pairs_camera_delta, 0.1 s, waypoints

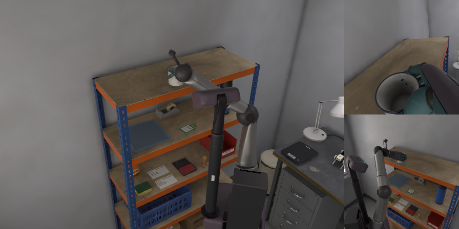R 21 -210 1562, -49 17 86, 72 -47 51, 76, tips 16 -1 125, 21 90 125, 4 90 125, -13 87 122, -28 88 109. Camera 1429, 0 -84 -55

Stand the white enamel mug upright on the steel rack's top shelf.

position x=-29 y=-13 z=+43 rotation rx=+0.2 ry=+0.0 rz=+0.0 grip=-14 thumb thumb_x=+1 thumb_y=+18 thumb_z=+1 index index_x=+0 index_y=-8 index_z=+1 middle middle_x=+0 middle_y=-4 middle_z=+0 ring ring_x=+0 ring_y=-3 ring_z=+0 little little_x=+0 little_y=+0 little_z=+0
